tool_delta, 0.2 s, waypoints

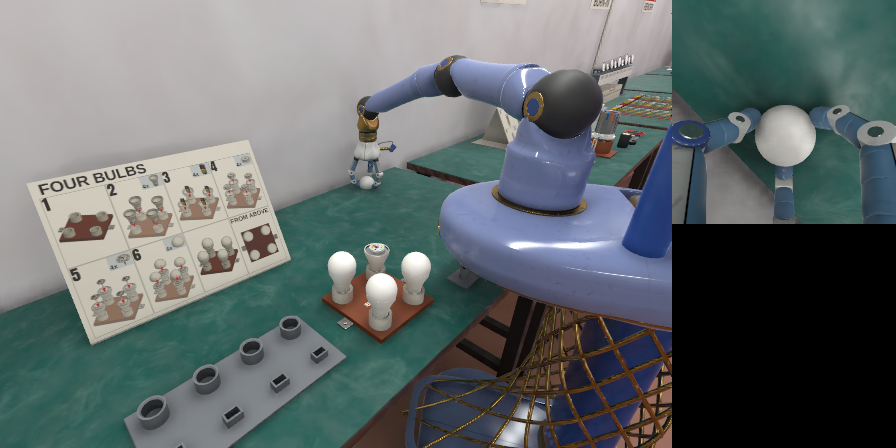R 100 475 1199, 0 100 0, -30 0 -96, 50, tips 0 -32 147, 29 17 147, -29 17 147. Base. Camera 491, -1 47 88, 100 2 0

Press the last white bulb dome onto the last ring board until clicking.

R501505497500500500483t500514494i483490493m518490493
